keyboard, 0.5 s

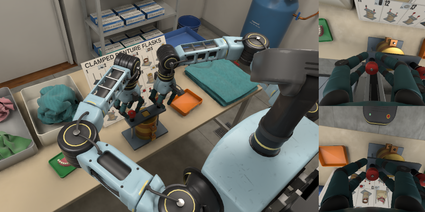R 62 718 676, 0 100 0, -72 0 -69, 16, tips 19 -17 130, 19 16 129, -19 22 131, -19 -20 131. L -70 718 624, 0 100 0, 74 0 67, 13, tips 19 15 131, 19 -15 131, -19 -22 132, -19 22 131. Base. Camera 900, 5 74 67, 100 -7 0

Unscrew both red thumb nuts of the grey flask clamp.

R> d1 r1 w20 q64 x16 thumb 0 3 -1 index 0 -4 -1 middle 0 -5 -2 ring 0 4 -2 L> a2 s19 q64 x13 thumb 0 -9 -3 index 0 13 -6 middle 0 14 -7 ring 0 -14 -6
